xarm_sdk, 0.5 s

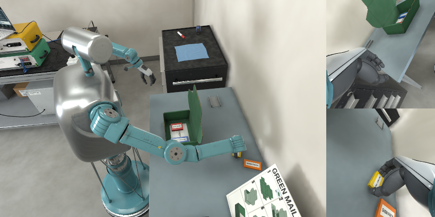R 628 -394 17, 13 -12 -98, 67 74 0, 50, tips 15 12 125, 21 76 125, 4 77 125. L 375 264 117, 0 0 -100, -71 70 0, 23, tips 15 -28 124, 21 -66 125, 4 -66 125. Base. Camera 113 -855 988, 21 68 -70, 92 -38 -9
right.set_servo_cartesian([628.5, -394.0, 16.6, -180.0, 10.0, 137.8])
right.set_gripper_position(441)
right.move_thumb(15.3, 11.7, 124.5)
right.move_index(21.5, 76.4, 125.3)
right.move_middle(3.8, 76.6, 125.3)
left.set_servo_cartesian([375.1, 263.7, 117.2, -179.9, -0.1, -134.7])
left.set_gripper_position(208)
left.move_thumb(15.3, -27.5, 124.1)
left.move_index(21.1, -66.1, 125.2)
left.move_middle(3.7, -65.9, 125.5)
base.move(0.0, 0.0, 0.0)

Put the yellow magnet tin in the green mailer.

right.set_servo_cartesian([628.3, -393.6, 38.2, -179.9, 9.9, 137.8])
right.set_gripper_position(308)
right.move_thumb(16.2, 28.7, 122.6)
right.move_index(21.1, 64.9, 123.4)
right.move_middle(3.9, 70.3, 124.1)
left.set_servo_cartesian([375.1, 263.8, 117.0, -179.9, -0.1, -134.7])
left.set_gripper_position(209)
left.move_thumb(15.5, -27.5, 124.2)
left.move_index(21.1, -66.2, 125.9)
left.move_middle(3.7, -65.6, 125.5)
